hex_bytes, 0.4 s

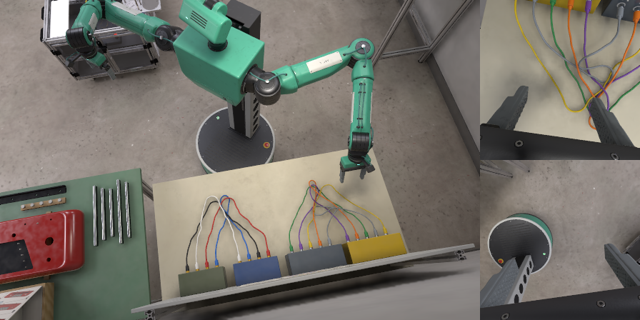R -643 1171 858, 0 100 0, -85 0 53, 110. L 449 1336 404, 8 90 -43, -98 0 -18, 79. Base. Camera 1546, -3 94 35, 100 3 0

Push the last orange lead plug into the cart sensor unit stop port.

done
